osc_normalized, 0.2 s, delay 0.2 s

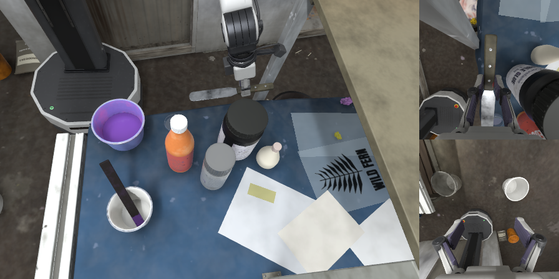R 679 -247 279, 0 0 -100, 0 -100 0, 96. L 508 681 130, 0 26 -96, 100 3 0, 21. Camera 926 480 718, -40 13 -91, 10 99 9

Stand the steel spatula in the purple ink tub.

[0.000, 0.000, 0.000, 0.000, 0.000, 0.000, -1.00, 0.035, -0.261, 0.118, 0.162, 0.029, 0.063, 1.00]
